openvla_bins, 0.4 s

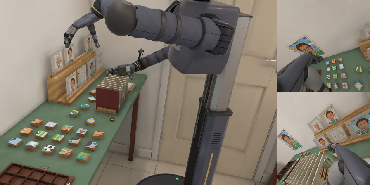R -114 -92 1504, -26 64 -73, -97 -18 19, 96, tips 15 -28 114, 21 122 114, 4 123 115, -13 123 111, -28 117 92. L -228 -195 1052, -8 90 42, 98 1 17, 96, tips 15 12 123, 21 -106 124, 4 -106 125, -13 -107 122, -28 -104 102. Base. Camera 1470, 8 -90 -42

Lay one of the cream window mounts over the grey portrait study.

125 137 117 128 128 128 255 128 128 128 128 128 128 128 128 128 128 128 128 128 128 128 128 128 128 128 128 128 255 128 128 128 128 128 128 128 128 128 128 128 128 128 128 128 128 128 128
